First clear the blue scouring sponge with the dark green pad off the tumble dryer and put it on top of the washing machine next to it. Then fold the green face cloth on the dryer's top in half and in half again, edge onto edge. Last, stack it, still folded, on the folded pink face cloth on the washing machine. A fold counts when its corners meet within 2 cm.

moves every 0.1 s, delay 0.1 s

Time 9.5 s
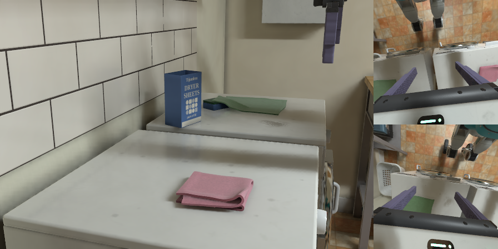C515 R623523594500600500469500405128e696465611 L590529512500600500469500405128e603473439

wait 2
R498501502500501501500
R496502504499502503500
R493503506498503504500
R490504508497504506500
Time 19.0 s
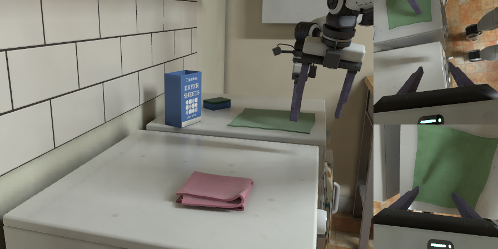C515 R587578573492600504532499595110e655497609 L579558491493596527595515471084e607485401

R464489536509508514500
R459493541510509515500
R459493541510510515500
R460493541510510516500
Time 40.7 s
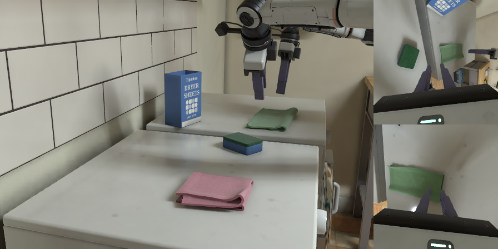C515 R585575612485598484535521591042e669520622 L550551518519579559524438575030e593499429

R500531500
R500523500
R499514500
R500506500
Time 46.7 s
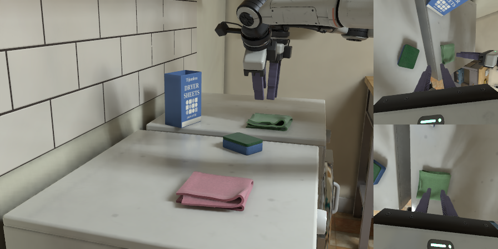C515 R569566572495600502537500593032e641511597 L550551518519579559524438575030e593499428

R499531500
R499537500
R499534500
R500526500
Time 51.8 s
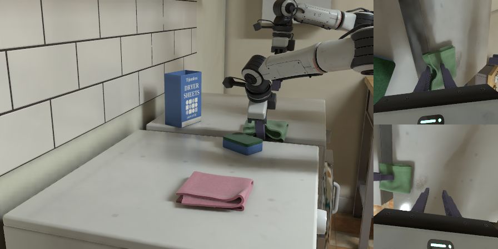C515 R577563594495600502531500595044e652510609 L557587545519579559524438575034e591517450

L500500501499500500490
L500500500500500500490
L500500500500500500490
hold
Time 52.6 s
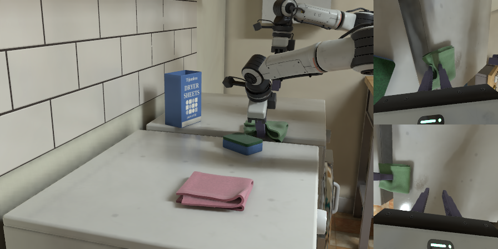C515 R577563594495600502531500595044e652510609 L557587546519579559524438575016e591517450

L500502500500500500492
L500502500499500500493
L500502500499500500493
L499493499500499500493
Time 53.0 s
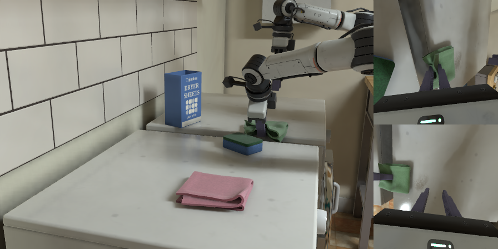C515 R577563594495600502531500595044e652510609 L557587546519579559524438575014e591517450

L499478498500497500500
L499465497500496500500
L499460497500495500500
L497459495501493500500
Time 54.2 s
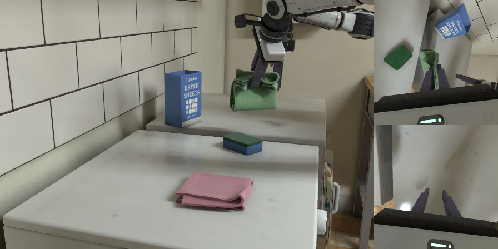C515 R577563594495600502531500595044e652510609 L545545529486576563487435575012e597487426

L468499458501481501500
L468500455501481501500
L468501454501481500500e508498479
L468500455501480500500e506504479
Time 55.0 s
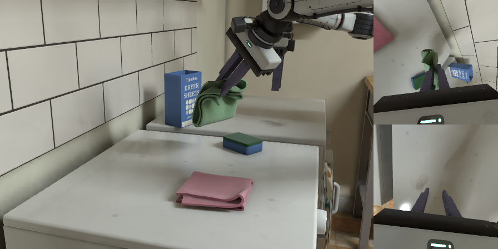C515 R577563594495600502531500595044e652510609 L517545490452573548450432554012e603487407

L473503461501480501500e502507492
L473506462501482501500
L471509458501486501500
L470515455501488500500
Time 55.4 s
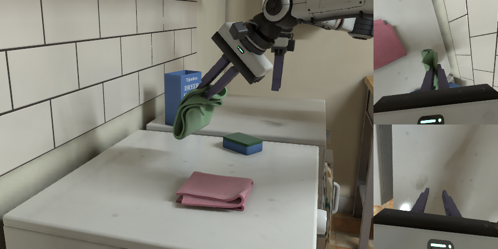C515 R577563594495600502531500595044e652510609 L503548470439572534438430536012e603492402

L470519456501487500500
L474517462501488501500e495516499
L480513472501491501500
L488508482500494501500
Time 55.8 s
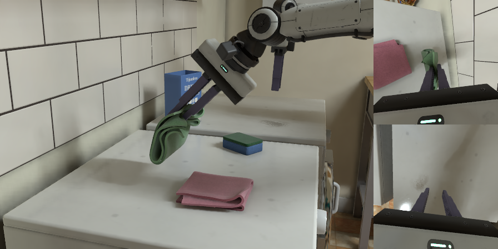C515 R576563594495600502531500595044e652510609 L492555455435571525434430526012e602497402

L495502494500497501500
hold
hold
hold
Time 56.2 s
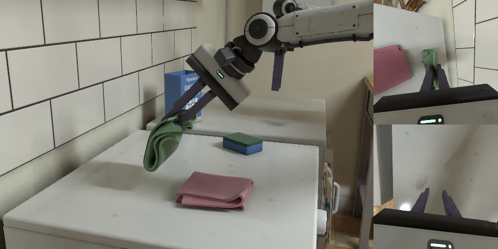C515 R577563594495600502531500595044e652510609 L490556452433571523433429523012e601498402

L500500500
hold
hold
hold
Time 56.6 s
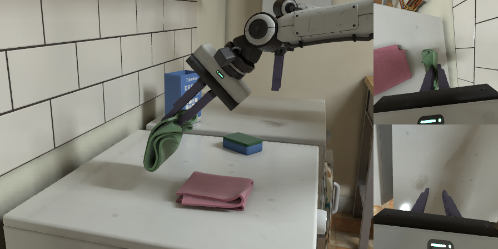C515 R577563594495600502531500595044e652510609 L490556452433571523433429523012e601498402

L505504484501497500500
L511508470501495500500
L517512475500496500500e514506476
R500500500 L521515488e514509478
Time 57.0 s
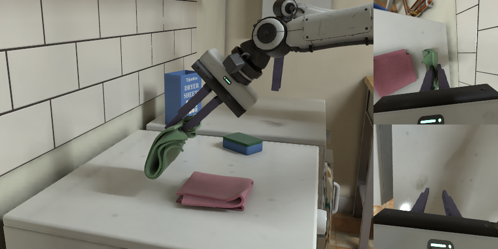C515 R577563594495600502531500595044e652510609 L493558444432570521433429520011e604499397

L524515493e515506479
L527513493e516506479
L527511493e517512478
L526511493
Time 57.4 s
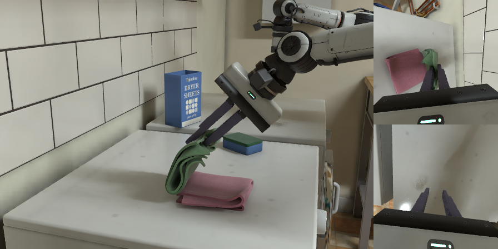C515 R577563594495600502531500595044e652510609 L504564441432570519432429520011e610502388

L525511493
L524511493
L523511493
L521513494
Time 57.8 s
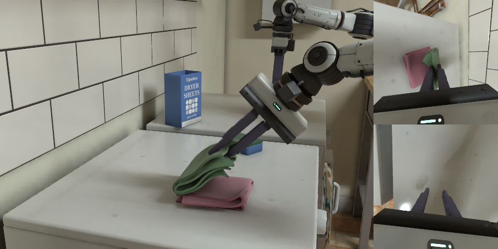C515 R577563594495600502531500595044e652510609 L516569437432571519432429520011e620507378

L514516496
L508518498
L504516499
L502510499
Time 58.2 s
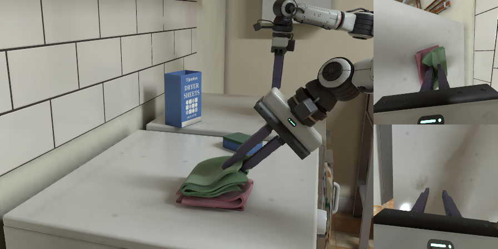C515 R576563594495600502531500595044e652510609 L520576436432571520432429520011e622510376

L501505500
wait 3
L500500500500500500524
hold
hold
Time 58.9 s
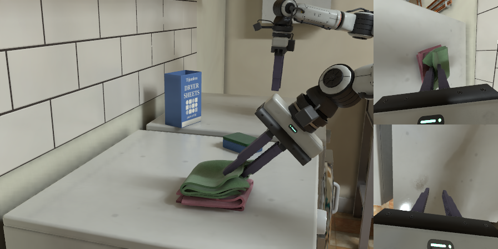C515 R577563594495600502531500595044e652510609 L521578436432571520432429520011e622510376

hold
hold
hold
L504495498
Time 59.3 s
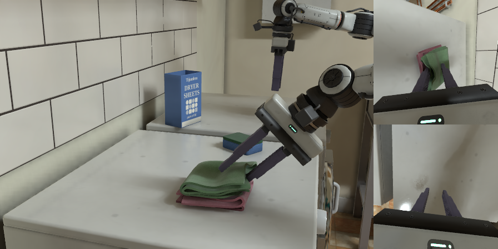C515 R577563594495600502531500595044e652510609 L521578436432571520432429520036e622510376

L513486496
L518476495
L519470495
L516462496
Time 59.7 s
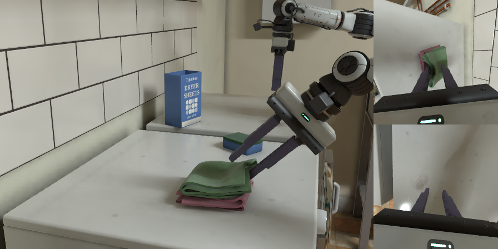C515 R577563594495600502531500595044e652510609 L526570434432571520432429520035e627511372

L513455496
L510457497
L507467498
L504480499
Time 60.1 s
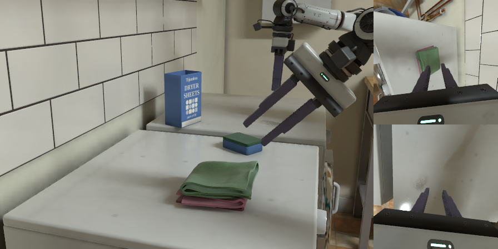C515 R577563594495600502531500595044e652510609 L532551432432571520432429520035e633511369

L502492500
hold
hold
hold
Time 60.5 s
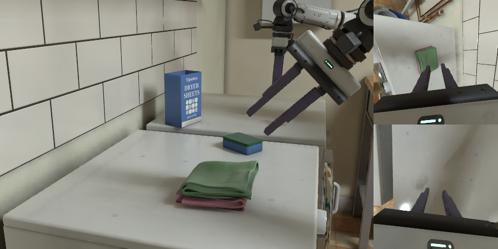C515 R577563594495600502531500595044e652510609 L533549432432571520432429520035e634511369

hold
hold
hold
hold
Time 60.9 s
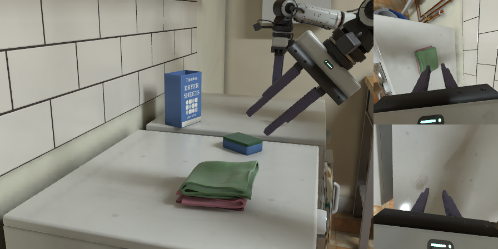C515 R577563594495600502531500595044e652510609 L533549432432571520432429520035e633511369

hold
hold
hold
hold
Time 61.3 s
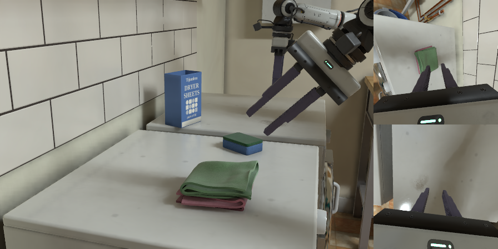C515 R577563594495600502531500595044e652510609 L533549432432571520432429520035e633511369

done
